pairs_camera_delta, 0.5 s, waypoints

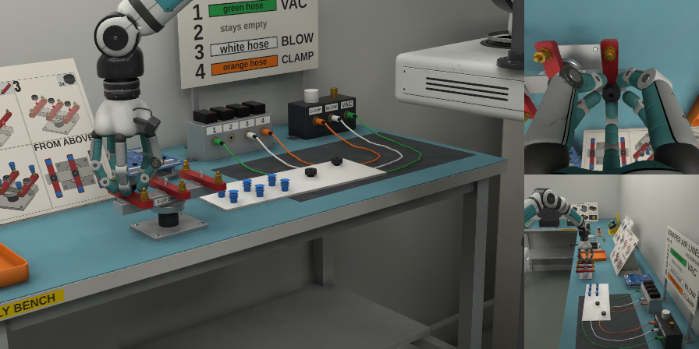R -227 15 1484, 2 96 28, -95 -7 31, 31, tips 0 -24 146, 22 -7 147, 14 19 147, -13 19 146, -22 -8 146. Camera 1399, -3 -96 -28

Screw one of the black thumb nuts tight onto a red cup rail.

position x=+0 y=+0 z=+0 rotation rx=-1.6 ry=-57.7 rz=-17.1 grip=-1 thumb thumb_x=+0 thumb_y=+0 thumb_z=+0 index index_x=+0 index_y=+0 index_z=+0 middle middle_x=+0 middle_y=+0 middle_z=+0 ring ring_x=+0 ring_y=+0 ring_z=-1 little little_x=+0 little_y=+0 little_z=+0
